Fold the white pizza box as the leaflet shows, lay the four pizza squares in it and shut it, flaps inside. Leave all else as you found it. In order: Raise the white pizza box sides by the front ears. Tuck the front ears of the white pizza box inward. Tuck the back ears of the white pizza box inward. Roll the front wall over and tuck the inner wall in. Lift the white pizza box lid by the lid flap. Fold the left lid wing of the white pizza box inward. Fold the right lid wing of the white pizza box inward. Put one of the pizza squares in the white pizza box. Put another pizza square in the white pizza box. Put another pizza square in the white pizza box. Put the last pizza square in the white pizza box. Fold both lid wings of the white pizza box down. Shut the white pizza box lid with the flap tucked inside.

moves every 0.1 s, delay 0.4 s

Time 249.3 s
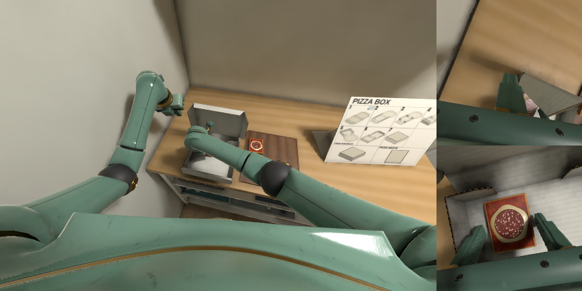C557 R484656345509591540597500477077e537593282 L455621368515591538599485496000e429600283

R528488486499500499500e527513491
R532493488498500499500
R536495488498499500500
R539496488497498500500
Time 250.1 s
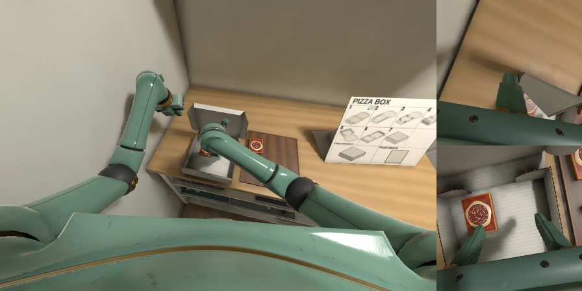C557 R502643334508592539598501479077e555603274 L455621368515591538599485496000e429600283

R541502496496498500500
R542503500497498500500e535494495
R540503504497499500500
R536503509498499500500
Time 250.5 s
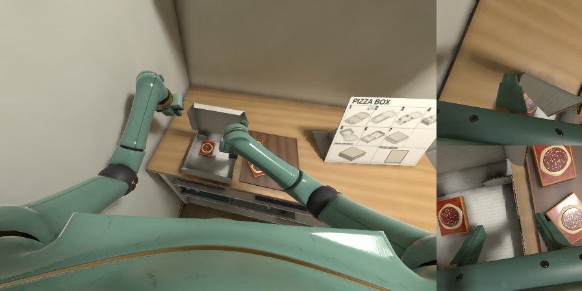C557 R518642330506594535598500481077e569605270 L455621368515591538599485496000e429600283

R531503513498499500500
R526504520
R523505526
R517507526
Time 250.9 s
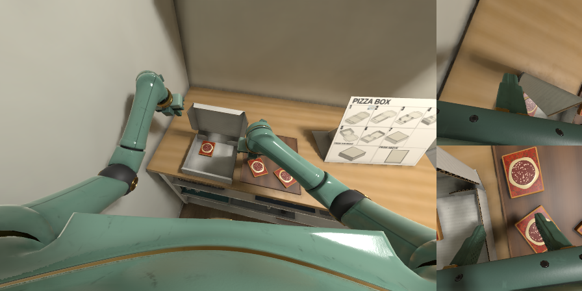C557 R534643331505595531599500484077e583603267 L455621368515591538599485496000e429600283

R511508523
R505509518
R502507513
R500504506
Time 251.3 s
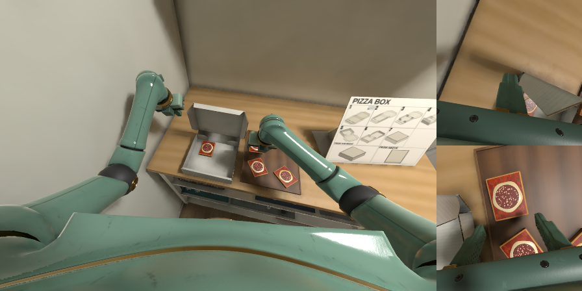C557 R545645340505595530599500484077e589600268 L455621368515591538599485496000e429600283

hold
hold
hold
R499502500
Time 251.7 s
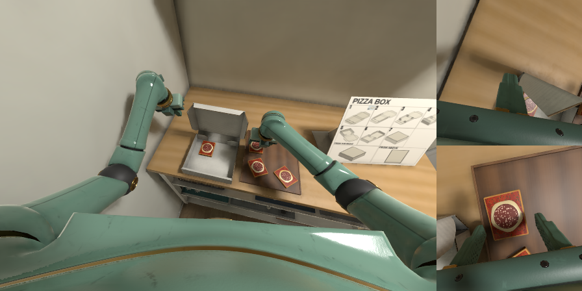C557 R547648347505595530599499484077e587598272 L455621368515591538599485496000e429600283

R499504501
R499505501
R500505502
R500505502
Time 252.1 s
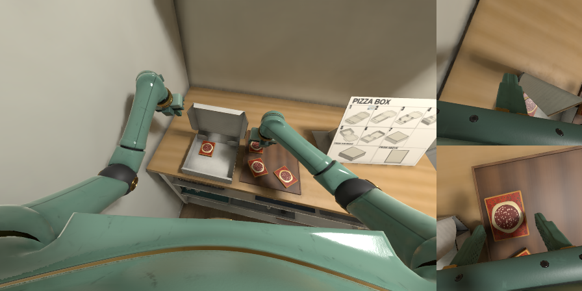C557 R547648347505595530599500484077e587598272 L455621368515591538599485496000e429600283

R500505501
R500505501
R500505501
R499505502
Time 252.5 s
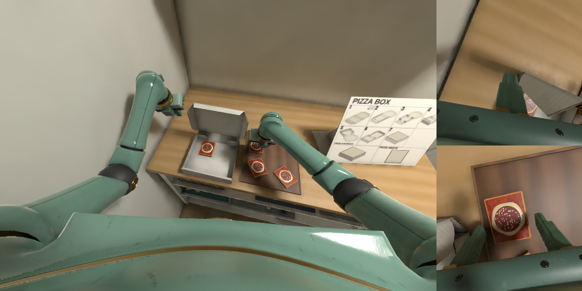C557 R547651348505595530599500484077e586599272 L455621368515591538599485496000e429600283

R499505502
R499505502
R499505501
R499505501
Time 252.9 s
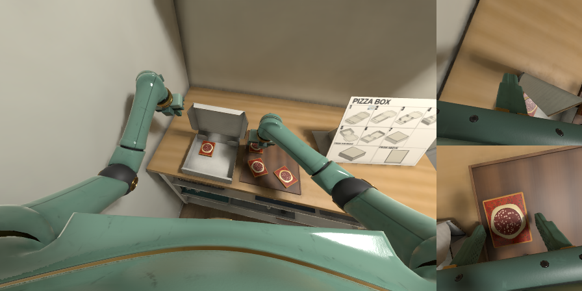C557 R547653348505595530599500484077e585599273 L455621368515591538599485496000e429600283

R500506501
R501506502
R500505502
hold
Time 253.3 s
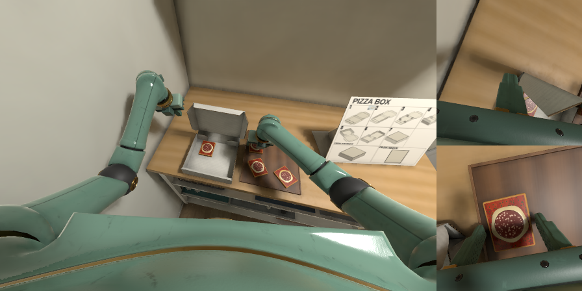C557 R546655349505595530599500484077e584599273 L455621368515591538599485496000e429600283

hold
hold
R500500499500500500497
hold
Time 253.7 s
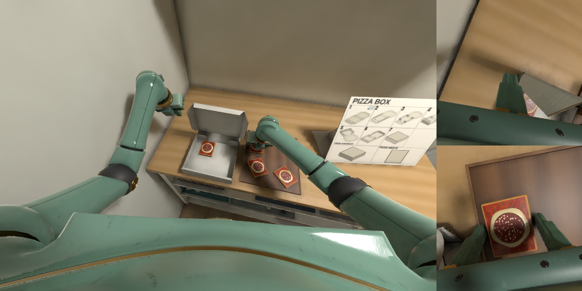C557 R546658350505595530599500484076e583599273 L455621368515591538599485496000e429600283

R500500500500500500497
hold
R500499500500500500497
hold
R500499499500500500497
